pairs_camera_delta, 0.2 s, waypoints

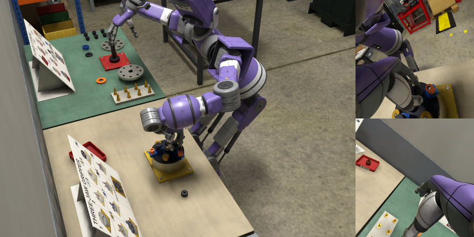R -246 -368 1833, 2 77 64, -90 29 -32, 96, tips 15 -12 123, 21 106 124, 4 106 125, -13 107 122. L -12 107 1583, 2 76 65, -65 50 -57, 18, tips 16 -29 124, 24 -63 125, 5 -61 125, -10 -42 56. Base. Camera 1211, -2 -77 -64

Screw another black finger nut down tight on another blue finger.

R: position x=+0 y=+0 z=+0 rotation rx=-0.1 ry=-0.1 rz=+0.0 | L: position x=+0 y=+0 z=+0 rotation rx=-0.2 ry=+24.5 rz=+20.2 grip=-14 thumb thumb_x=+2 thumb_y=-34 thumb_z=-14 index index_x=-3 index_y=+17 index_z=-7 middle middle_x=+0 middle_y=+17 middle_z=-8 ring ring_x=+0 ring_y=+0 ring_z=+0 | base forward=+0 left=+0 turn_left=+0.0
